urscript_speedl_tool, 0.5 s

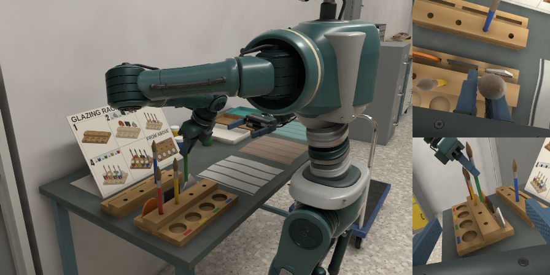R 124 419 1199, -77 9 -63, -63 0 78, 110. L -67 421 1023, -41 86 29, 58 0 81, 12. Base. Camera 614, 0 35 94, 100 1 0

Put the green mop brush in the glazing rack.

speedl(in_tool([0.000, 0.000, 0.000, 0.00, 0.00, 0.00]), a=5) # right
rq_move(0) # right
speedl(in_tool([-0.054, 0.000, 0.040, 0.00, 0.00, 0.00]), a=5) # left
rq_move(254) # left
set_base([0.000, 0.000, 0.000])
